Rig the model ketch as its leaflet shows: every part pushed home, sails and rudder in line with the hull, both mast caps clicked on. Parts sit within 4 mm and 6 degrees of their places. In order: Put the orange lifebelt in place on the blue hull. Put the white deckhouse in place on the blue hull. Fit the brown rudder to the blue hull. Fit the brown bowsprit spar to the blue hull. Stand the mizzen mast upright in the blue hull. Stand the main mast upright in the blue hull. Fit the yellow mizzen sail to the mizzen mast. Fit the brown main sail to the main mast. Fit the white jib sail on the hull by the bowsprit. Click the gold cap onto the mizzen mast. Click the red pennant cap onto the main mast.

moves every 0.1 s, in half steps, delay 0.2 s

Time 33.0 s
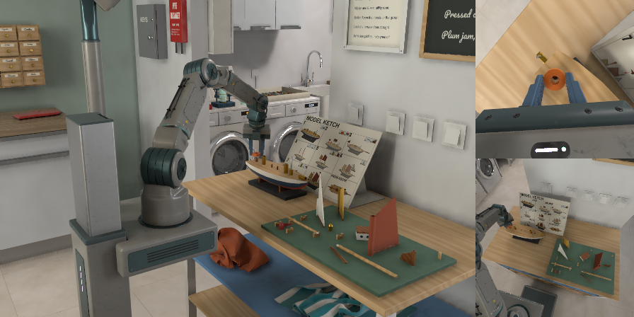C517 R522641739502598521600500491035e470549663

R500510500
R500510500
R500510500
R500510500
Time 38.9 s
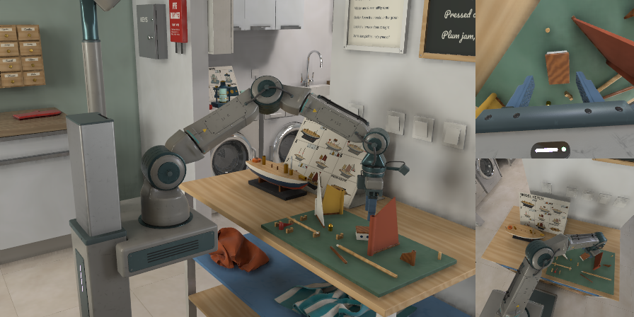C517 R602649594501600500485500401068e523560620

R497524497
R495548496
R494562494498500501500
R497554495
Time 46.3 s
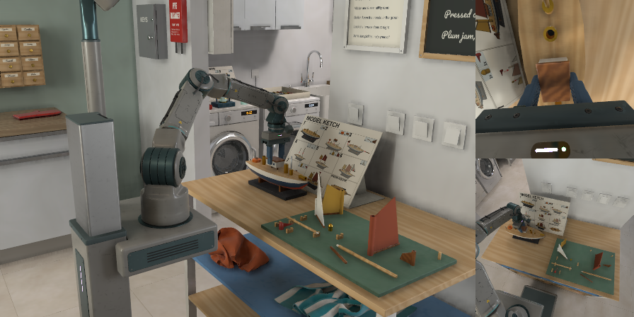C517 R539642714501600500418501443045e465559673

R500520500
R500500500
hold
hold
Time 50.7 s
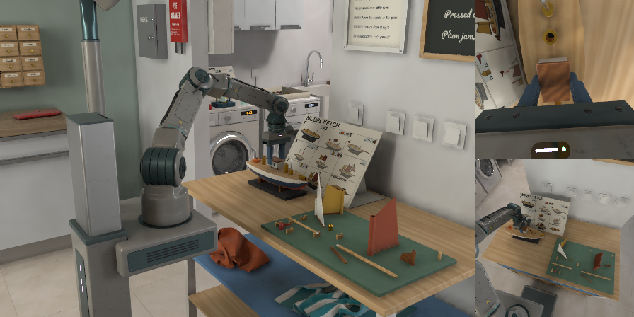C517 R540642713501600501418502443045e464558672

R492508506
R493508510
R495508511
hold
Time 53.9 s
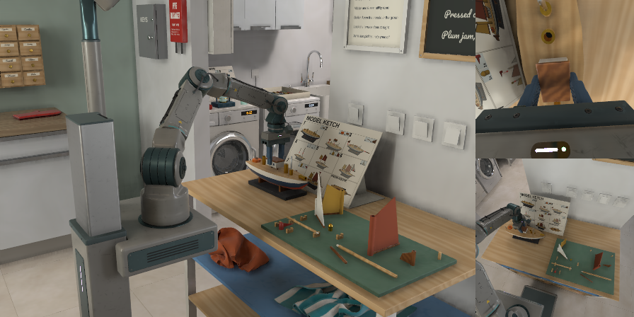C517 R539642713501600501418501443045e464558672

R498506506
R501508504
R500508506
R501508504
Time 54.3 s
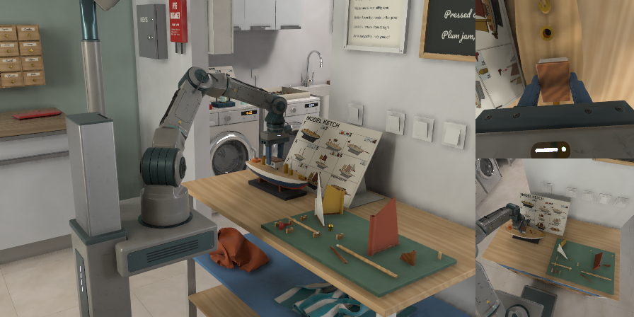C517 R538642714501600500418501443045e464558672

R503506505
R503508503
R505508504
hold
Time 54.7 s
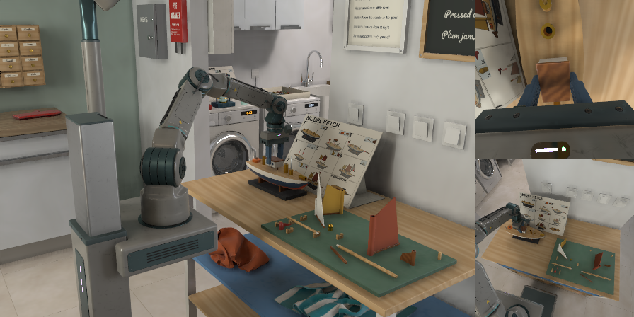C517 R538642714501600500418501443045e464559672

R508506502
hold
R506508502
R506506500
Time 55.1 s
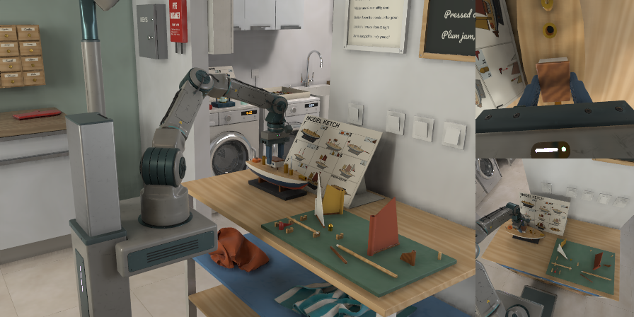C517 R539642715501600500418501443045e465559673

R507506498
hold
R506508495
R506506494
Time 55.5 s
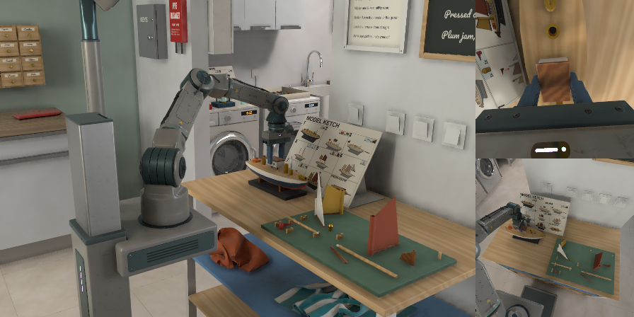C517 R540642715501600500418501442045e466559673

R507506492
hold
R502508492
hold
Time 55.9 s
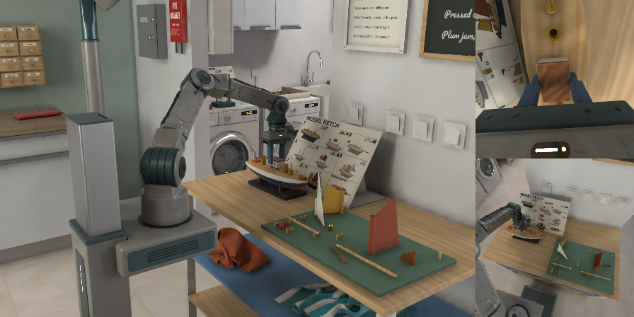C517 R540642714501600500418501442045e466559672

R500506494
R497506495
R495508494
R495508496
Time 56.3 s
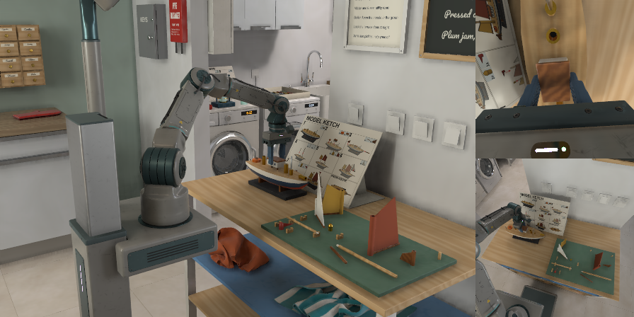C517 R540642714501600501418501442045e466559672

R494506498
R493506502
R494508505
R496508505500502500500
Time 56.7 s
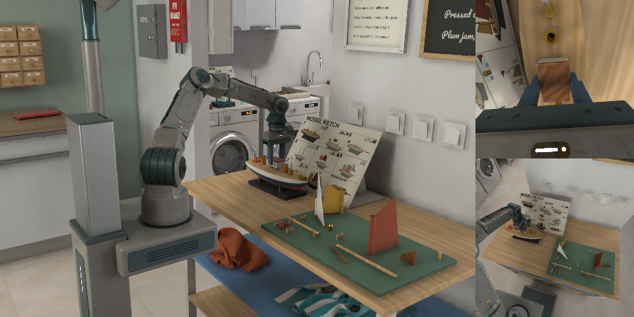C517 R540642713501600501418502443045e465558672

R496508505500504500500
R496508505500500500500
R498508506500494500500
R501508504500492500500
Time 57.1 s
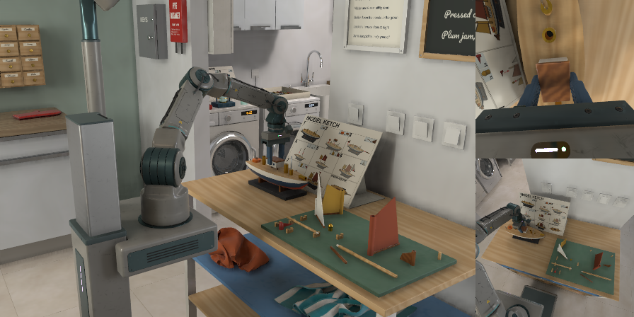C517 R539642714501600501417502444045e465558672

R501506502500498500500
R501500498500502500500
R500502500
R500506500
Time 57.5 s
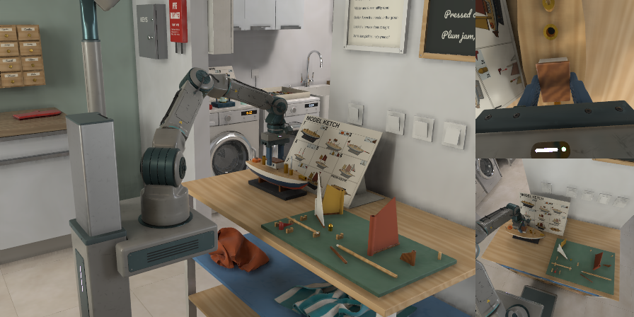C517 R539643714501600500419501441045e465559672

R500508500
R498510499
R498510499
R500510500
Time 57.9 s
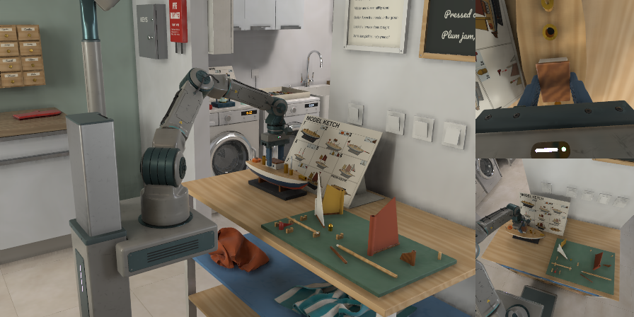C517 R539644714501600500419501442045e465559673

R500510500
R500510500
R500512500
hold
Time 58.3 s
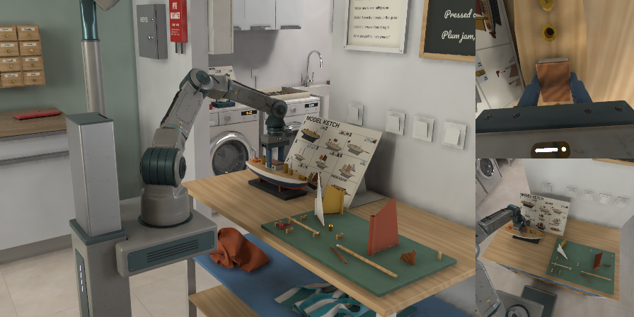C517 R539645714501600501419502442045e465559673

hold
R500510500500500500500
hold
R500510500500500500500
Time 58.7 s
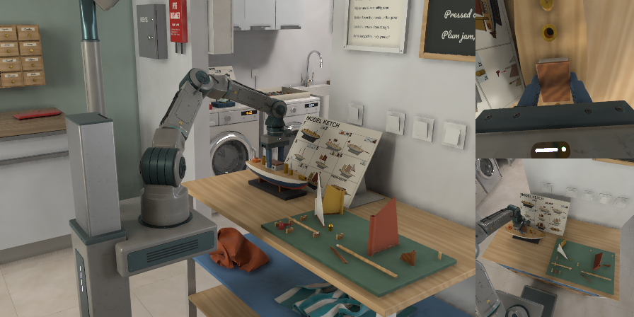C517 R539645714502600501419503442045e465559673

R502500501
hold
hold
hold
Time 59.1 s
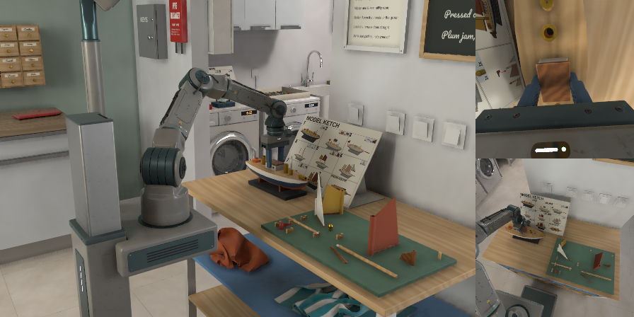C517 R539645714502600501419503442045e464559673

hold
R500498500
R500496500500500500515
hold
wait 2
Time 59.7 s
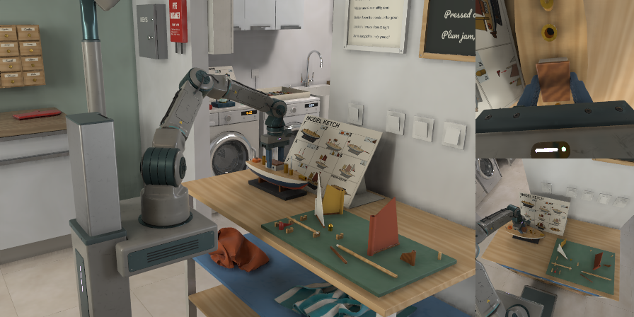C517 R539645714502600501419502442060e464559673

R500494500
R500470500
R501440496500498500500
R511412478502486501500
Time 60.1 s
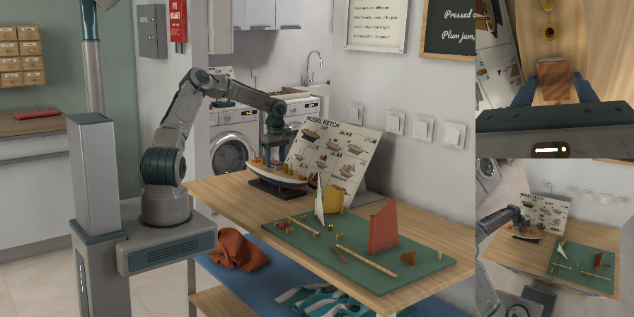C517 R539643714502600501419502442060e464558672

R522402455502472501500
R539414422502460501500
R549438402501454502472e528450448
R554462393501452502500e536460450
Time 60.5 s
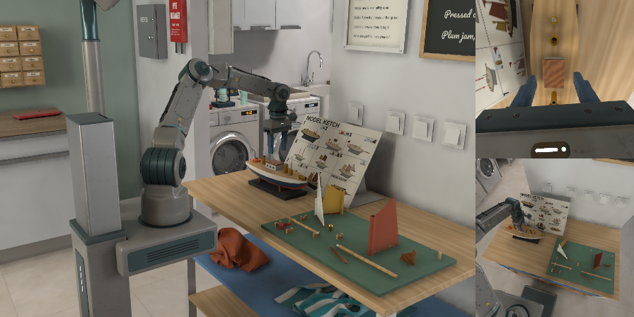C517 R543625706502600502429503429060e466547664

R556478394501452502500e539468453
R552488397501452502500
R549490400501452502500
R548492404501452502500
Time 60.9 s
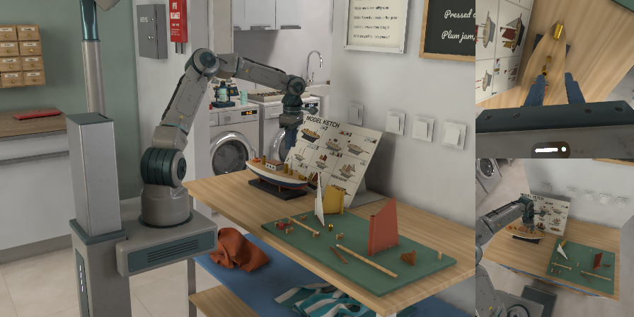C517 R552620687499600503453502412032e471541656

R547492408501452502500
R546494410499452504500
R544494411499452502500
R543492415499454502500e539500468
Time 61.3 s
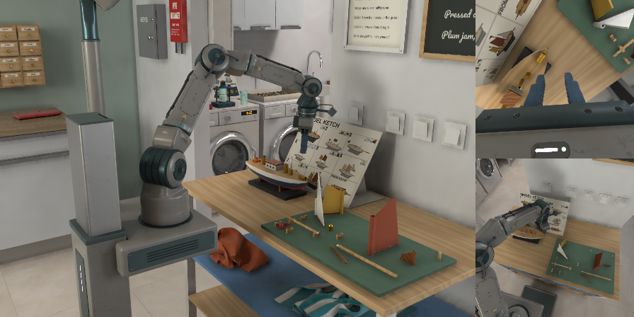C517 R563618665496600502489502401032e482537645

R543492415499454502500e538502470
R542494417499452504500e540506471
R543494415499452502500
R543492415499452502500
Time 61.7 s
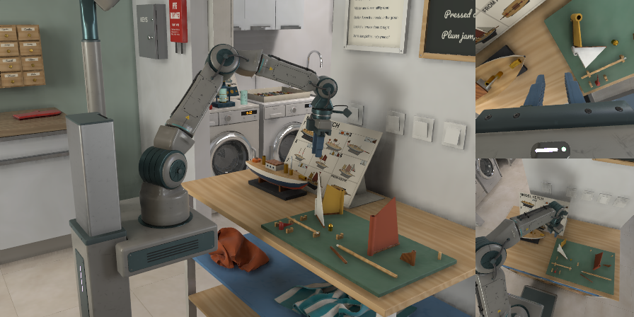C517 R572617648493600499522501402032e490537638

R542492417499452502500
R542494419498452501500
R542494419498452501500
R542494417498452501500
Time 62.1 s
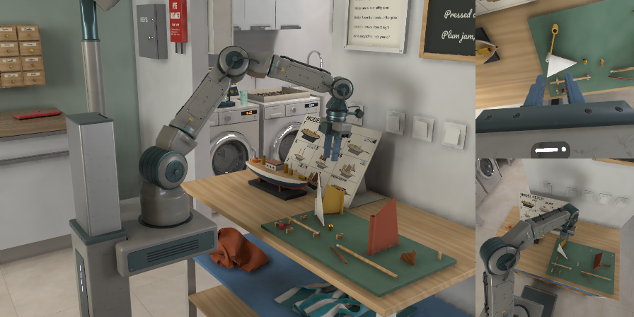C517 R579615633492600496549501413032e497538632

R542494417498452501500
R542494417498452501500
R542492417498454499500e533516466
R544494417498454499500
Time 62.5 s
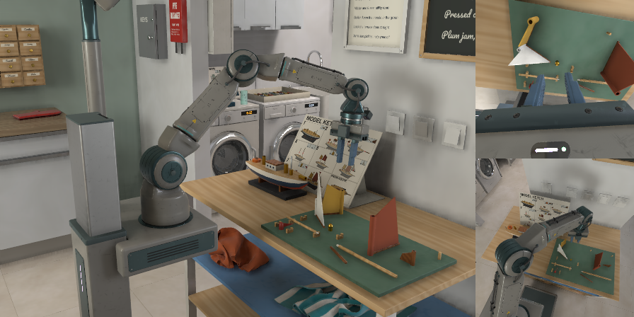C517 R588614614492599491578500438032e506540623

R545494415496452499500
R545494413496452499500
R546494412496452499500
R548494412496452499500
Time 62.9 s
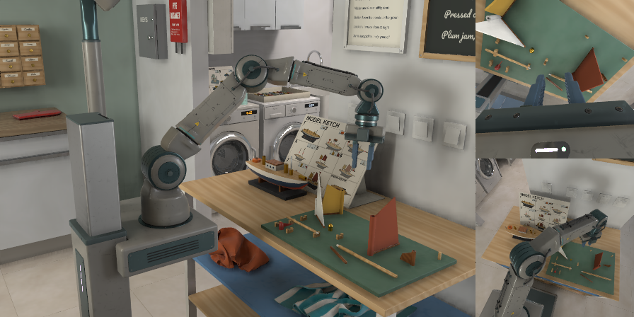C517 R596613599495599487593500463032e511543617

R548492412496452499500
R547494408496452499500
R550496406498452499500
R552506405499454498500
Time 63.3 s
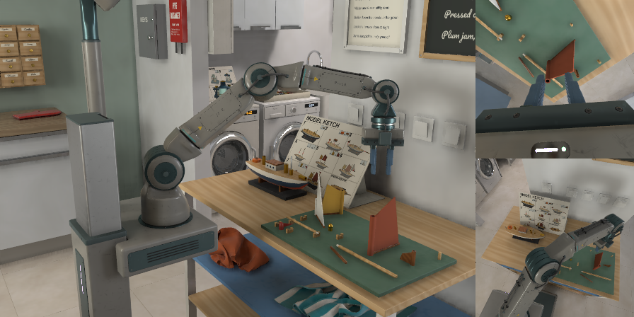C517 R606611579500599483600500500032e519549604

R553520403497454497500
R549544408497452497500
R546568418497452497500
R538592438497456497500
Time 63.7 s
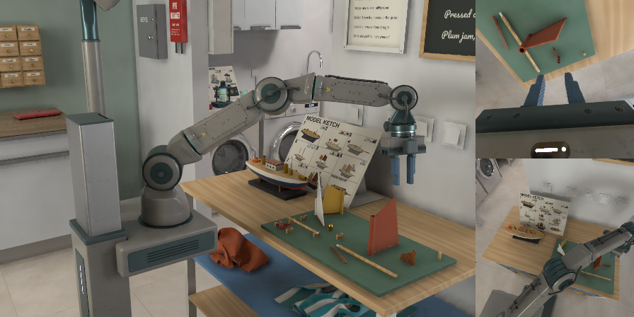C517 R615614562506598482596500529032e525556593

R525602460497460497500e515532484
R514600481499466498500
R506588494499472498500
R504572499499480498500
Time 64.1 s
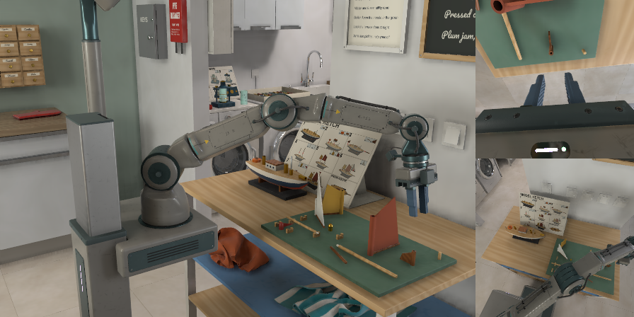C517 R622635550512598483581500558032e531567585

R502556501499488498500
R499532502
hold
hold
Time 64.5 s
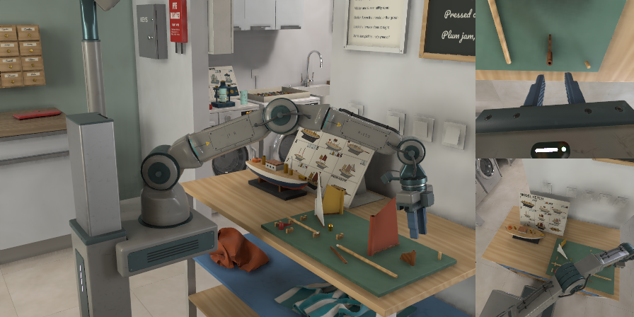C517 R623646550514598484575500566032e532569584

hold
hold
R499526498500506500500
R495550496500510500500
R495566494499514502500
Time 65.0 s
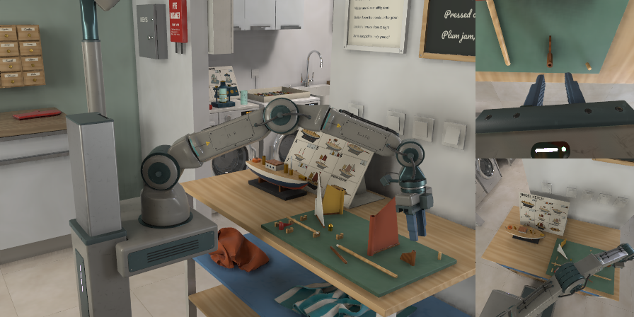C517 R623647550515598484575499566032e532569584

R495558494499514502500
R495548496499512502500
R496534499500508500500
R498518499
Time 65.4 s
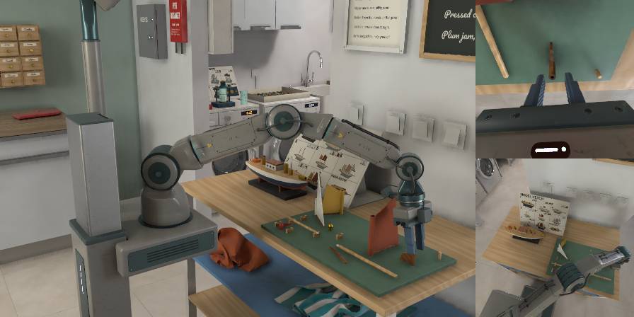C517 R622658549512598483581500559032e534574585

R500506500
hold
hold
R500500500500500500468
